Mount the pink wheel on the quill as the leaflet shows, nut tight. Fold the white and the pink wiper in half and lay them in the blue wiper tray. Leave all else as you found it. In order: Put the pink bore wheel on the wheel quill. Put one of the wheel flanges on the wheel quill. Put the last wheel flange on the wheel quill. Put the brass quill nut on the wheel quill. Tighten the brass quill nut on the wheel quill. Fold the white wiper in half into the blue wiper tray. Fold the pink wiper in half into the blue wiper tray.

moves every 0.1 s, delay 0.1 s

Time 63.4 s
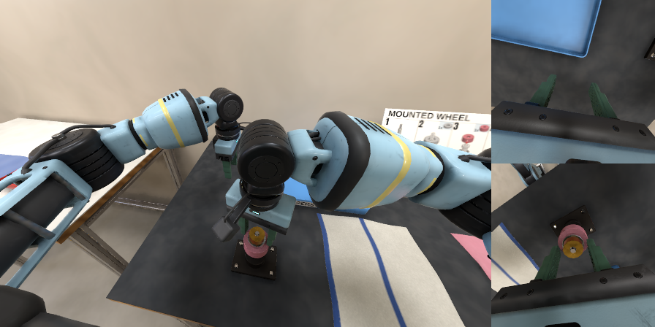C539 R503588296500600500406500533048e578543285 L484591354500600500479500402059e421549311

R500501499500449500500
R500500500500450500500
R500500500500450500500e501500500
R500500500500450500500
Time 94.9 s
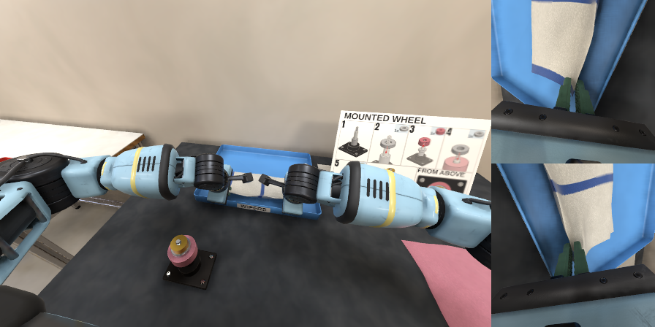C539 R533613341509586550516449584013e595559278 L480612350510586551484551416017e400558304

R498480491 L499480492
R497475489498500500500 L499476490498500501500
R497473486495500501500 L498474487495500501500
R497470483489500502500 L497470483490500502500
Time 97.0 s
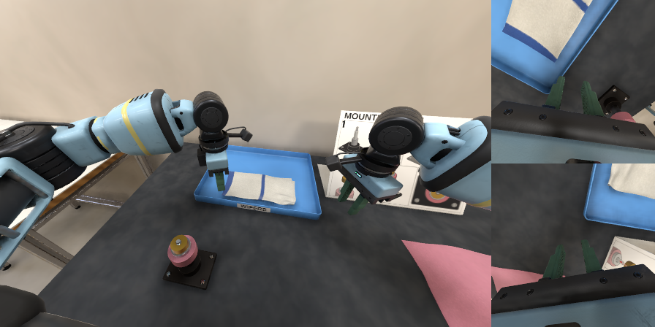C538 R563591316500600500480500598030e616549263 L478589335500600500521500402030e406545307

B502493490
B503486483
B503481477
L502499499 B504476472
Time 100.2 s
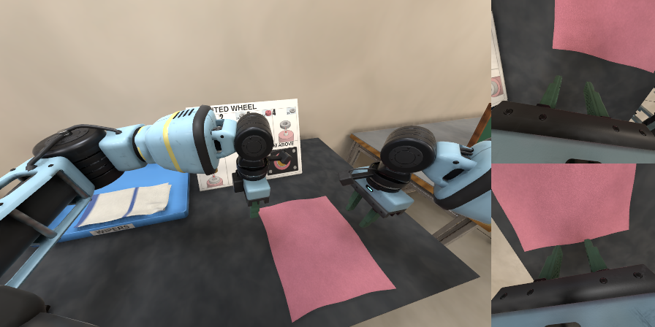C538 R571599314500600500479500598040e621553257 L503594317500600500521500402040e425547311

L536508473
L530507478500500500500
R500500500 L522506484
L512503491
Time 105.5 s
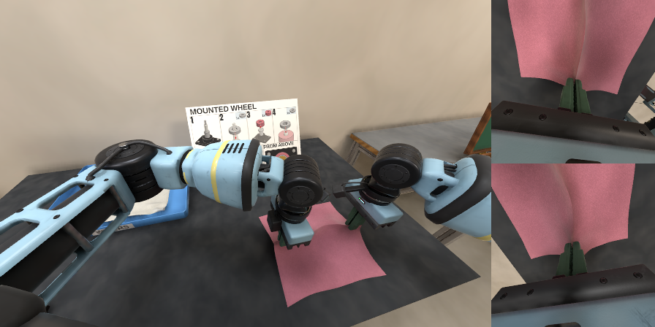C539 R570606312500600500480500598002e621557256 L520605302500600500520500402002e443554310

R500463500501500500500e501481501 L500464500501500500500
R501460500503500501500e503482497 L500461501503500501500
R502460500505500501500 L499460500505500502500
R502461500506500501500 L499460500506500502500
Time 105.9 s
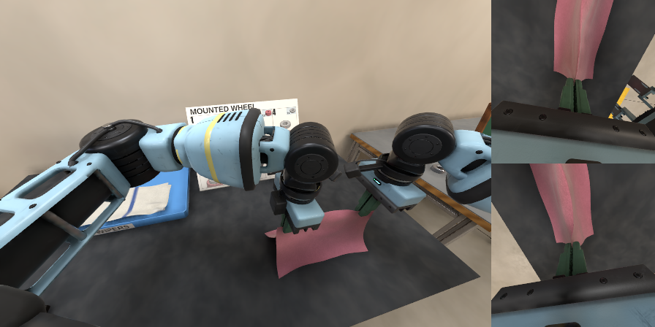C539 R570589312499600503480496598002e622550256 L520589302499600503520504402002e443544310

R501463500506500501500 L499463500507500501500
R501467501506500501500 L499468500506500501500e502470495
R501476500504500501500e501493498 L499476500504500501500e500469494
R501487500e501494498 L499486500e499482496
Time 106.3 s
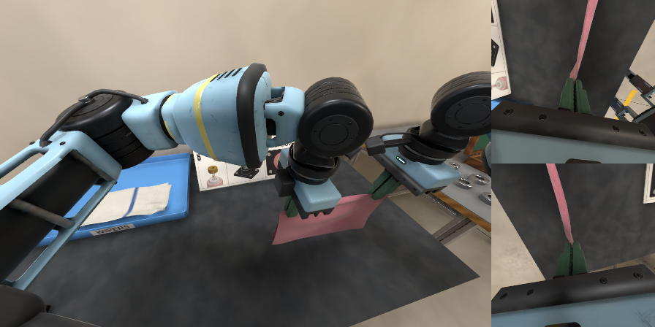C538 R571574313497599512480487597002e623544254 L519573302497599513520513403002e445532309

R500496501501500500500 Le500493498
R500500501 L500500501
hold
hold
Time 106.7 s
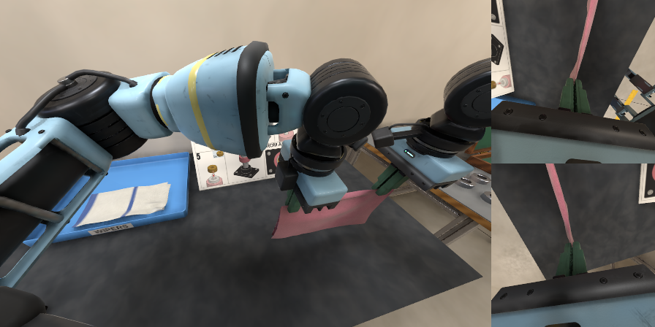C539 R571571312497599513480486597002e623542253 L519570301497599513520514403002e445526307

hold
L499501500
hold
hold
hold
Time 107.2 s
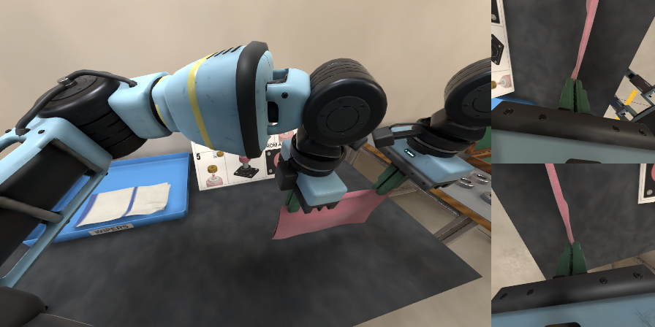C539 R571571312497599513480486597002e623542254 L519570301497599513520514403002e445526307

hold
hold
hold
hold
B500502502
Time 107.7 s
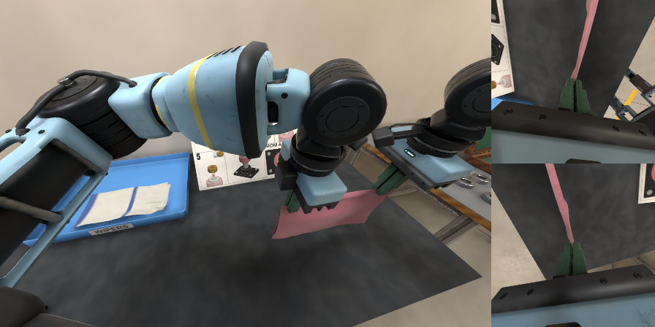C538 R571571312497599513480486597002e623542254 L519570301497599513520514403002e445526307

B502506508
B504512516
B505518524
B506523531
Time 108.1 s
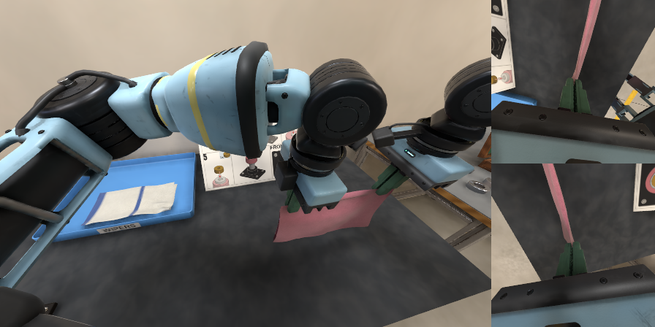C538 R571571312497599514480486597002e624542252 L519570302497599513520514403002e446526307

B507527537
B508531542
B509533545
B510535547
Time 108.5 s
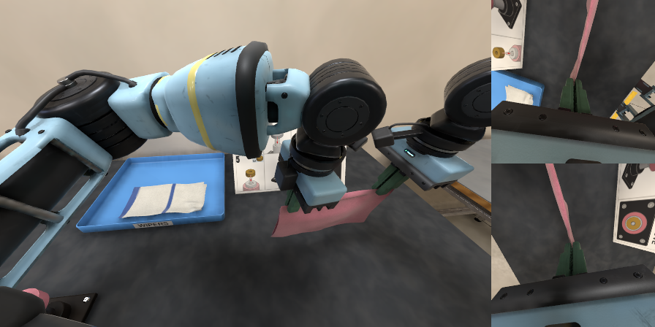C538 R571571312497599513480486597002e626542250 L519570302497599513520514403002e448526307

B510535548
B509534547
B508532544
B508530540
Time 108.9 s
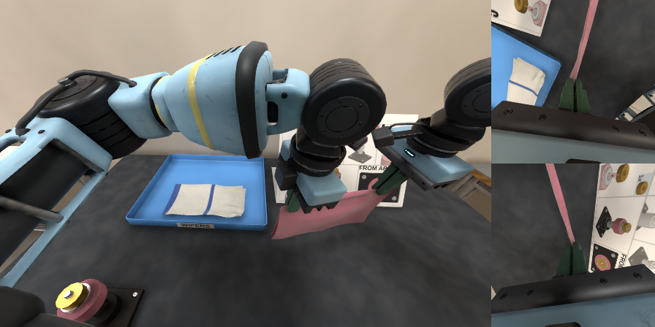C539 R571571312497599513480486597002e626542250 L519570301497599513520513403002e448526307

B507526535
B506521528
B504515521
B502509514
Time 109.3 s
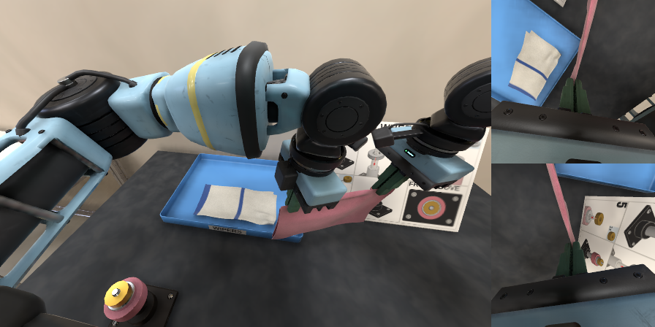C539 R571571312497599513480486597002e625542252 L519570301498599513520513403002e447526307

hold
hold
hold
hold
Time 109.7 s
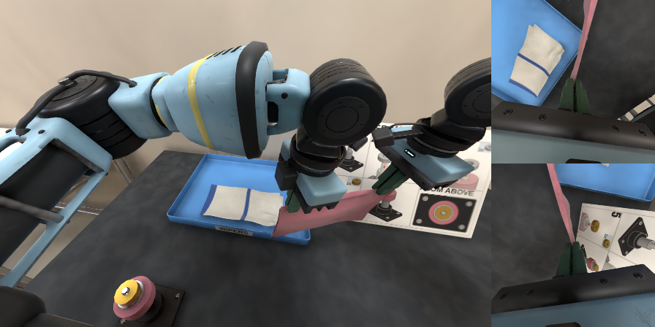C538 R571571312497599514480486597002e623542254 L519570301497599513520514403002e444526307

hold
hold
hold
hold
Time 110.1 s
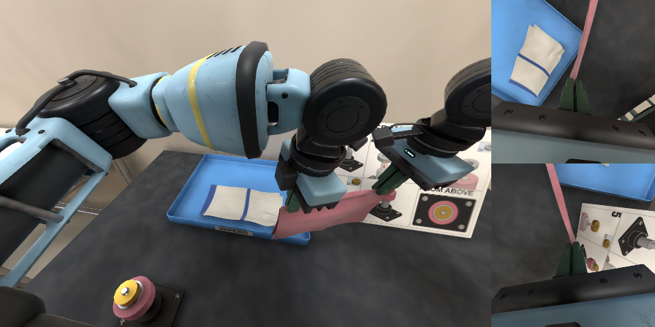C538 R571571312497599514480486597002e624542253 L519570301497599513520514403002e445526307

L500500500
hold
hold
hold
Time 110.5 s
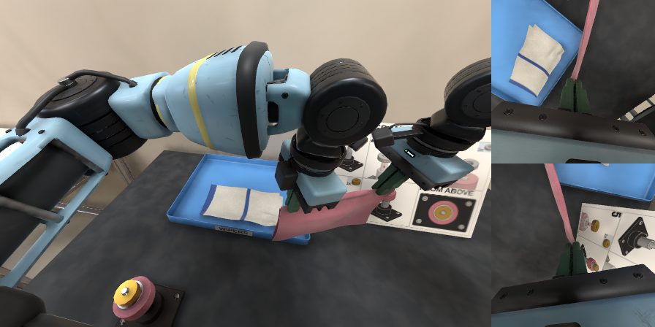C538 R571571312497599514480486597002e624542253 L519570301497599513520514403002e445526307

hold
hold
hold
hold
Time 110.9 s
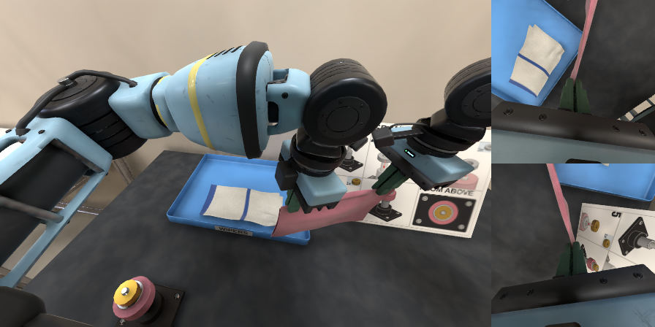C538 R571571312497599514480486597002e623542253 L519570301497599513520514403002e445526307

R488500505501502500500 L487500510502502500500
R476500511503505500500 L474501520503505500500
R466500515504507499500 L464502528504507500500
R462500517505508500500 L460501531505508500500
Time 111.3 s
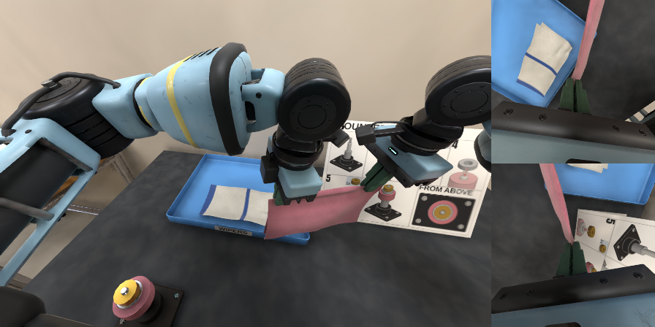C538 R564571315498599516485483598002e620541257 L512570307498599517515517402002e438527308

R461500517506509500500 L459501532506508500500e454504499
R461501517506509500500 L460501533506508501500e456502496
R461501517505508500500 L460500534506508501500
R462501519505508501500e470495522 L462500535506509500500
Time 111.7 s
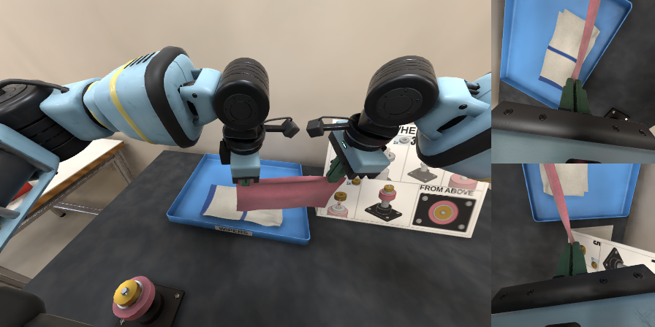C538 R547571323501597525498476597002e609540269 L494571322500597525502525403002e419529308

R464501523506509501500e469493520 L465501539506509500500
R468501526507509500500 L469500543507509501500
R474500533510506499500 L476500546510507500500
R481501539513504498500 L482501547513504498500
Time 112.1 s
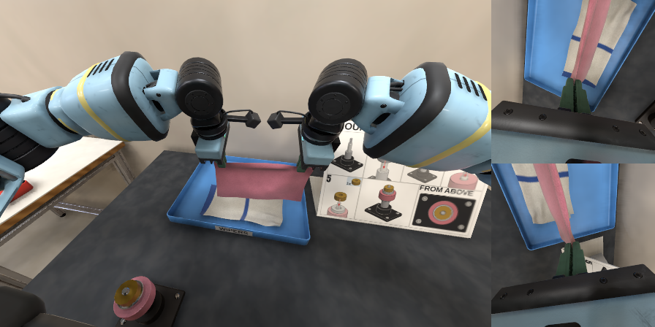C538 R531572334504594533511467594002e595538278 L479571340504594534489534407002e403532305

R488500543515502498500 L489500547515502498500
R494501544516501498500 L494501548515502498500e496506499
R498501545515502498500 L498501549515502498500e499504500
R500501546515502498500 L501500549515501497500
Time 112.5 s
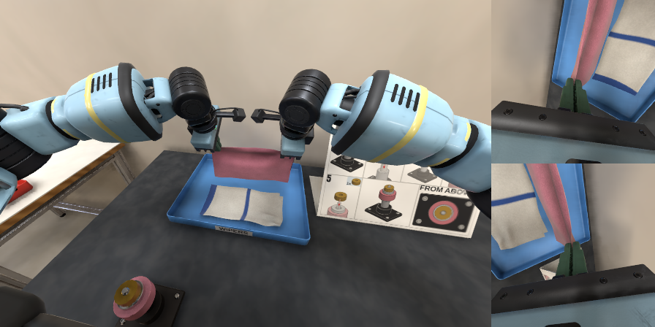C538 R527572353509585552513447584002e586538282 L474571361508585552487552416002e399536303

R501501547515501498500 L502501549515501497500
R501503545515501498500e485504505 L502503547515502498500
R502508539513501498500 L503507541513502498500
R503512533510500498500 L504511534510501498500
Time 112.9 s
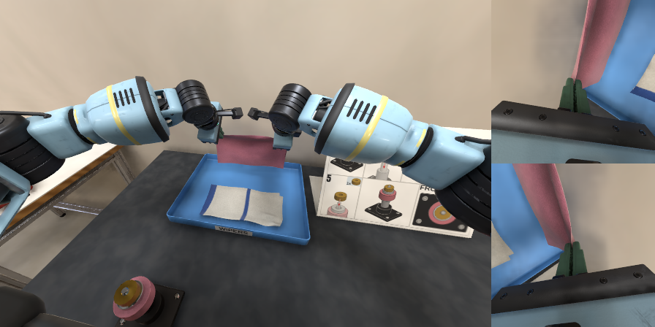C539 R526573373513572568513430571002e578541285 L474572382512572568487569429002e401540305

R504517528508500499500 L505516528508500498500
R505519524507500499500 L505519524507500498500
R504523513 L504522513505500498500
R502524502 L502523501
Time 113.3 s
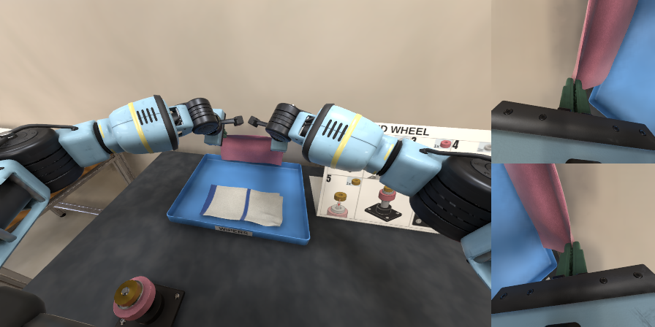C539 R528581384514564576512423563002e573546287 L475580394514564576488577437002e405546307

R500522491 L500522489500500500500e494507498
R498521483499500500500 L498520482498500500500
R497520479497500500500 L497519479497500500500
R497519480496500501500e509504497 L497519479496500500500
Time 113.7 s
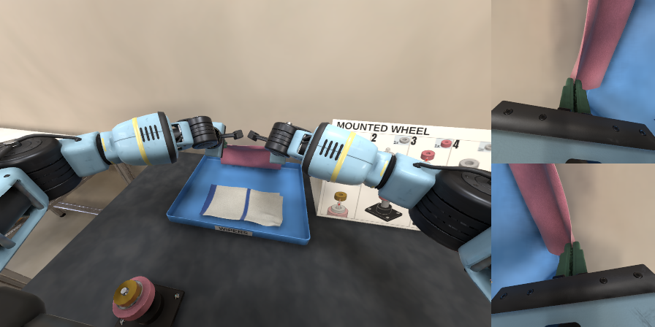C538 R527590379514564575512423563002e575551286 L475589389514564575488577437002e402550306

R496520480497500501500 L496519479496500501500
R497518479497500500500 L496519480497500501500
R497519478497500500500 L496519479497500501500
R496518479497500501500 L496518478497500500500
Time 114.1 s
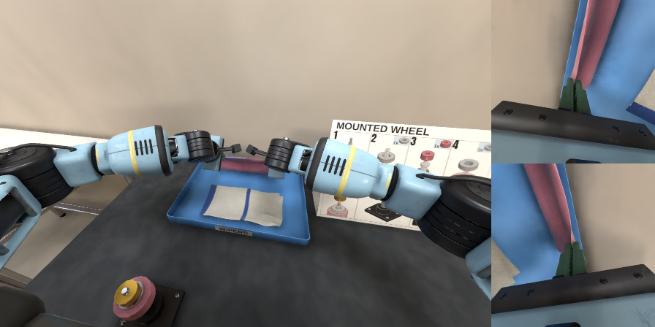C538 R526599370513568572512427567002e579554285 L473598380513568572488573433002e398553304

R496517479497500501500 L496517478497500500500
R496516478496500500500 L496516478497500501500
R496516478497500500500 L496516477497500501500
R496516478497500500500 L496516477497500501500e492503496
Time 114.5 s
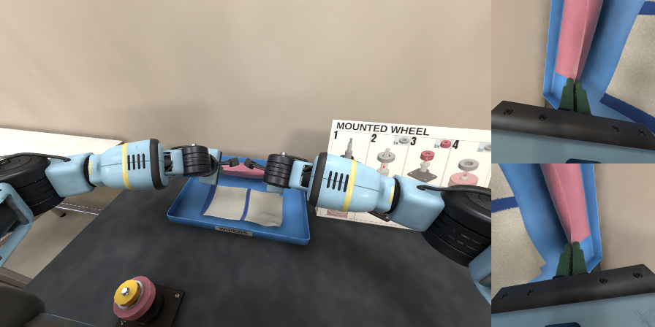C538 R524606360513572569513430570002e582558284 L472605370513571569487570430002e394556302

R496516478497500501500e504505498 L496515479497500501500e493502496
R497514480497500501500 L497514481497500500500e494504496
R498508489 L498508488
L499503496
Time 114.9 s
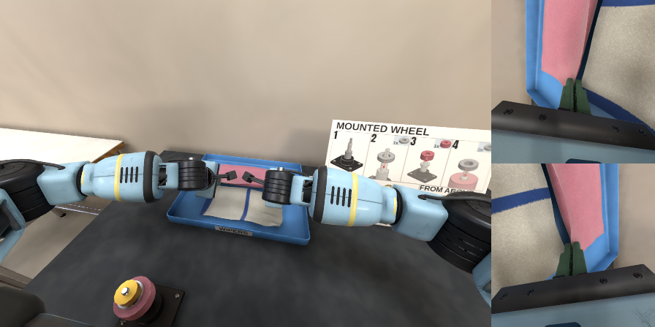C538 R522612352512574566514433573002e584561283 L470612361512574566487567427002e391558300

R500500500
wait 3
L501499500
hold
L501500500
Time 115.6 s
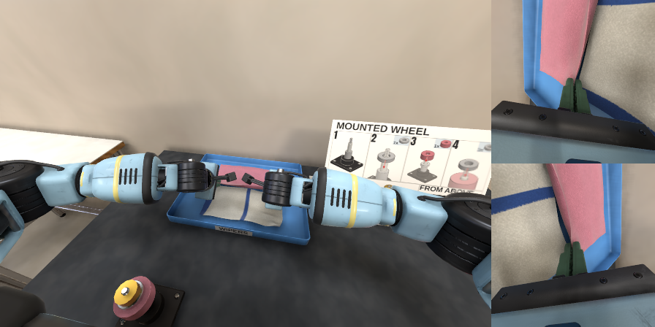C538 R522613351512574566514433573002e584561283 L470612361512574566487567427002e391558300

hold
hold
hold
R499497498500500500516 L500497498500500500516
R499494494500500500517 L499493495500500500517
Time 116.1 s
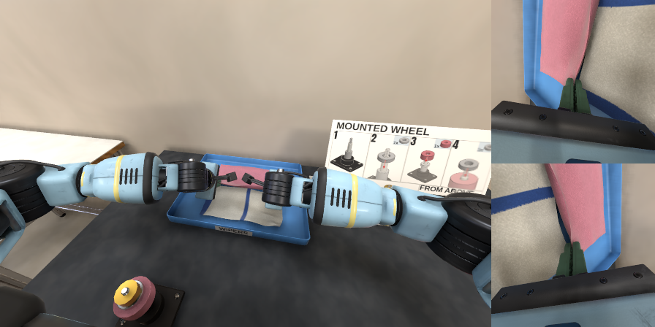C538 R522613351512574566514433573002e584561283 L470612361512574566487567427002e391558300

R498488489 L498488490
R497483485 L497484485
R497480481498500500500 L496480480498500501500
R496479477495500500500 L495478477495500501500
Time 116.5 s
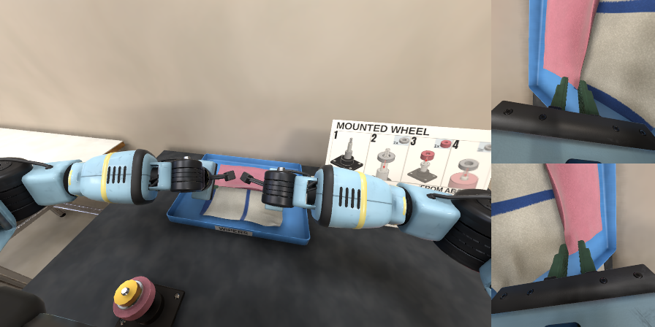C538 R521607346512574566514433573019e585559282 L469606355512574566487567427019e389556299

R494474469490500501500 L495474469490500502500
R493470461486500503510e504480500 L492470462486500503510
R496467458484500503500 L490466460484500503500
R500465459483501502529 L487465462484500503536e491474493
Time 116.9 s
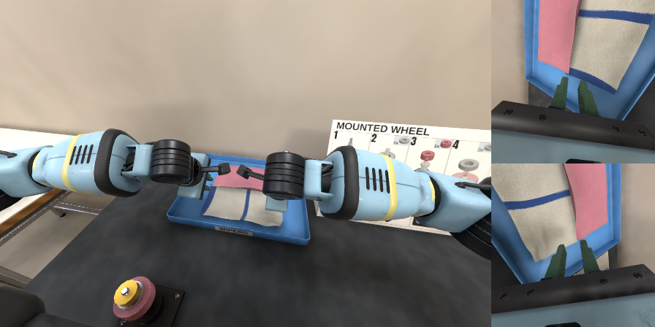C539 R519594331509584553515446583029e587553282 L466593341510584553485554417019e385549297

R504463461483501502500 L483463465484500503500
R507462464484500503527e511470494 L479462469484499503540
R509468470487500502500e512466492 L482468475486500503540
R507476478490500502500e508469492 L486475482490500502531
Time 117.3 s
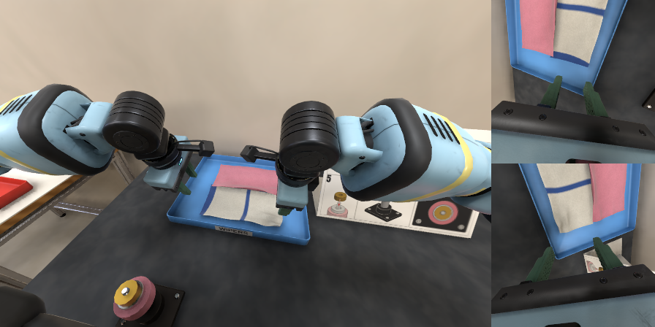C539 R521578315506594532517467593070e590542281 L458577326506594533483533407046e380539293

R504487488494500501500e504482495 L492486491494500501500
Re502494498
R500500500
hold
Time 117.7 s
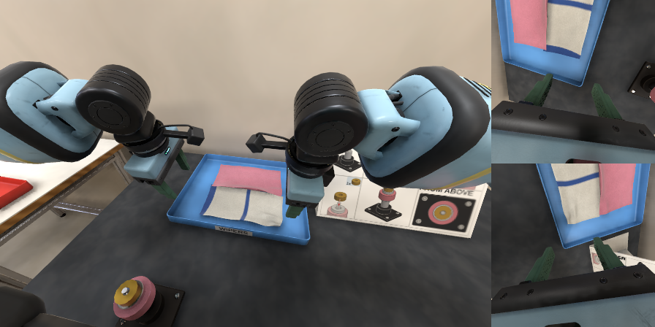C538 R522573310505597526517474595070e593534279 L456572322505597526483526405070e379536291

hold
hold
hold
hold
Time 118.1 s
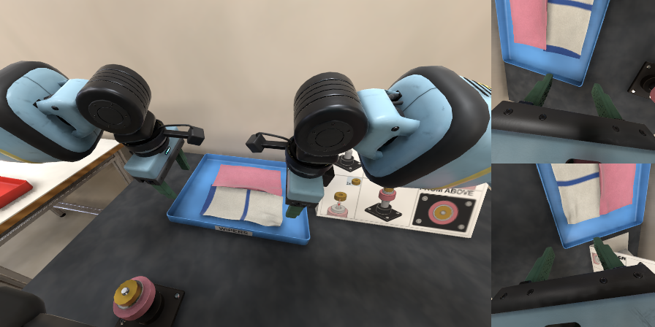C538 R522573310505597526517474595070e593534279 L456572322505597526483526405070e379536291

hold
hold
hold
hold
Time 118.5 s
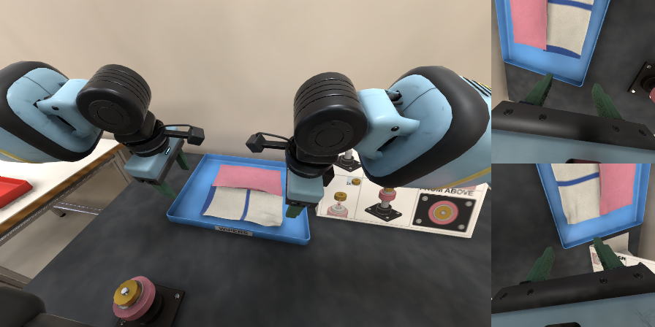C538 R522573310505597526517474595070e593534279 L456572322505597526483526405070e379536291

done
